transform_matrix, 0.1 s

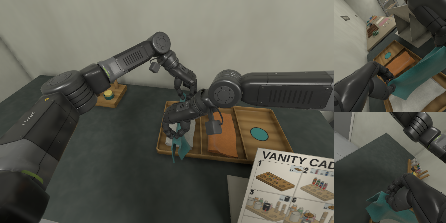R 378 70 192, 0 2 -100, 0 100 2, 0, tips 16 42 122, 22 57 125, 5 54 124, -10 43 56, -22 42 51. L 573 73 192, 0 -2 -100, 0 100 -2, 1, tips 17 -41 122, 25 -59 126, 5 -56 125, -10 -43 56, -22 -42 51. Base. Head 14 43. Camera 94 19 591, 68 18 -71, 25 -97 -1
right matrix: -1.000 -0.002 -0.003 0.378 -0.002 1.000 0.023 0.070 0.003 0.023 -1.000 0.192; gripper: 0.000; thumb: 0.016 0.042 0.122; index: 0.022 0.057 0.125; middle: 0.005 0.054 0.124; ring: -0.010 0.043 0.056; little: -0.022 0.042 0.051
left matrix: -1.000 -0.004 0.000 0.573 -0.004 1.000 -0.019 0.073 0.000 -0.019 -1.000 0.192; gripper: 0.001; thumb: 0.017 -0.041 0.122; index: 0.025 -0.059 0.126; middle: 0.005 -0.056 0.125; ring: -0.010 -0.043 0.056; little: -0.022 -0.042 0.051
base: 0.000 0.000 0.000
head: 0.250 0.752

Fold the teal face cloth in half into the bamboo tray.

right matrix: -1.000 -0.001 -0.001 0.377 -0.001 1.000 0.022 0.070 0.001 0.022 -1.000 0.192; thumb: 0.018 0.062 0.113; index: 0.020 0.044 0.120; middle: 0.005 0.044 0.119; little: -0.021 0.041 0.052
left matrix: -1.000 -0.005 0.002 0.573 -0.005 1.000 -0.020 0.073 -0.002 -0.020 -1.000 0.192; gripper: 0.000; thumb: 0.018 -0.063 0.112; index: 0.021 -0.043 0.120; middle: 0.005 -0.045 0.118; ring: -0.011 -0.042 0.056; little: -0.021 -0.041 0.051
base: 0.033 -0.030 -0.011
head: 0.247 0.753
